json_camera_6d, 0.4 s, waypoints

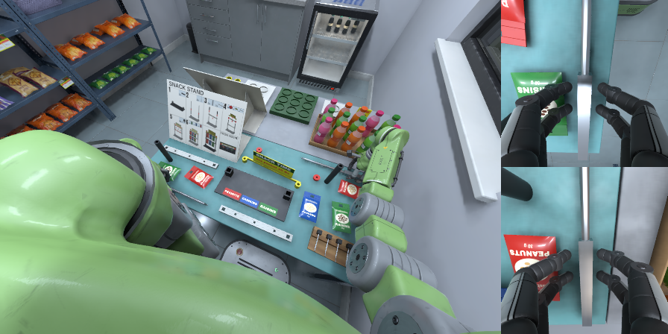R 492 32 801, 0 51 86, 40 -79 47, 35, tips 18 -26 146, 18 26 147, -18 26 147, -18 -26 147. L -419 75 777, 0 51 86, -41 79 -46, 35, tips 18 26 147, 18 -25 147, -18 -26 147, -18 25 147. Base. Camera 731, 0 -51 -86
{"right": {"position": [0.492, 0.032, 0.801], "rotation": [-0.917, -0.344, 0.203, 0.400, -0.786, 0.472], "gripper": 0.035, "thumb": [0.018, -0.026, 0.146], "index": [0.018, 0.026, 0.147], "middle": [-0.018, 0.026, 0.147], "ring": [-0.018, -0.026, 0.147]}, "left": {"position": [-0.419, 0.075, 0.777], "rotation": [0.914, 0.349, -0.208, -0.406, 0.787, -0.464], "gripper": 0.035, "thumb": [0.018, 0.026, 0.147], "index": [0.018, -0.025, 0.147], "middle": [-0.018, -0.026, 0.147], "ring": [-0.018, 0.025, 0.147]}, "base": [0.000, 0.000, 0.000]}

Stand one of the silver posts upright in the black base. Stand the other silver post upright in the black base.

{"right": {"position": [0.492, 0.039, 0.811], "rotation": [-0.917, -0.344, 0.203, 0.400, -0.786, 0.471], "gripper": 0.035, "thumb": [0.018, -0.026, 0.146], "index": [0.018, 0.026, 0.147], "middle": [-0.018, 0.026, 0.147], "ring": [-0.018, -0.026, 0.147]}, "left": {"position": [-0.419, 0.081, 0.786], "rotation": [0.914, 0.349, -0.207, -0.406, 0.788, -0.464], "gripper": 0.036, "thumb": [0.018, 0.026, 0.147], "index": [0.018, -0.026, 0.147], "middle": [-0.018, -0.026, 0.147], "ring": [-0.018, 0.026, 0.147]}, "base": [0.000, 0.000, 0.000]}
